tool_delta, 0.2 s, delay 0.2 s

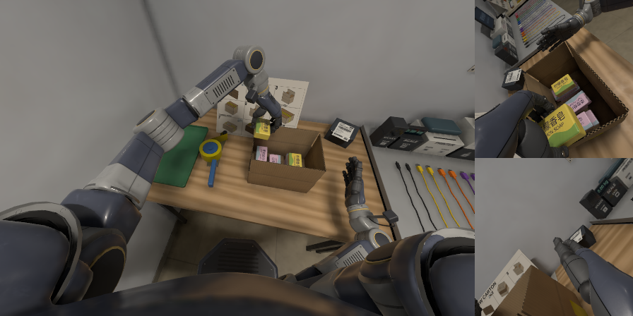R 347 503 284, -64 0 77, 77 0 64, 29, tips 55 104 75, 26 143 96, 5 153 102, -18 145 97, -40 123 85. L 94 431 425, -21 98 0, -97 -21 13, 50, tips 15 -14 124, 21 -79 125, 4 -79 125, -13 -79 122, -27 -78 109. Base. Head 3 56. Camera 1436, 0 83 56, 100 0 0

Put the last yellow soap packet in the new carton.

R500500500500500500499t500500500i500500501m500500500r500500500l500500500 L514459492500499506485t499473494i500513498m501508498r500504499l500501500 B500500500
